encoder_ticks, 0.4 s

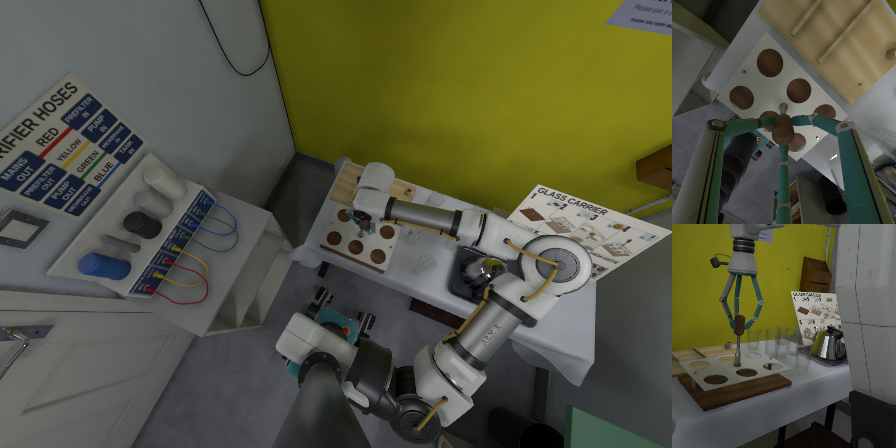R joints 126 14 -102 117 114 -75 169, 456 85 189, 0 0 -100, 30 -95 0, 26, tips 0 -20 198, 16 9 199, -17 9 199. Torso joints 256. Base. Camera 135 23 995, 31 18 -93, 48 -88 0
3485,2210,888,3376,3344,1198,3966,26,0,-20,198,16,9,199,-17,9,199,256,0,0,2048

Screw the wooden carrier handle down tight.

3439,2224,932,3379,3313,1153,3590,30,0,-22,198,18,11,199,-19,10,199,256,0,0,2048
